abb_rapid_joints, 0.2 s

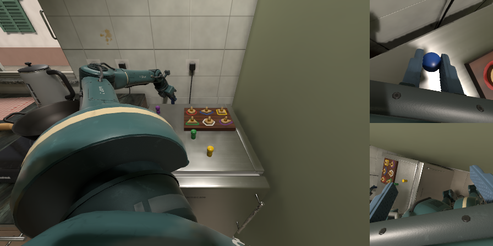R joints 31 132 44 97 -27 99 -126, 187 -237 580, 60 31 -74, -2 -92 -40, 110. L joints 51 96 -70 62 -67 40 -18, 386 767 71, 53 23 -81, 39 -92 -1, 25. Torso joints 378. Base. Head 60 38. Camera 72 75 469, 39 68 -62, 87 -50 0
T_ROB_R: MoveAbsJ [30.6,131.7,44.3,96.6,-27.4,98.6,-125.6], vmax, fine, tool0;
T_ROB_R: g_MoveTo 110.0;
T_ROB_L: MoveAbsJ [50.7,95.5,-70.2,62.2,-67.4,40.1,-17.5], vmax, fine, tool0;
T_ROB_L: g_MoveTo 24.6;
Set_torso [378.5];
Set_base [0.0,0.0,0.0];
Set_head [60.0,38.1];

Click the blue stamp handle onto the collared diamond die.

T_ROB_L: MoveAbsJ [50.1,97.4,-64.6,73.4,-80.4,42.2,-1.7], vmax, fine, tool0;
T_ROB_L: g_MoveTo 0.0;
Set_base [-0.1,-0.1,0.0];
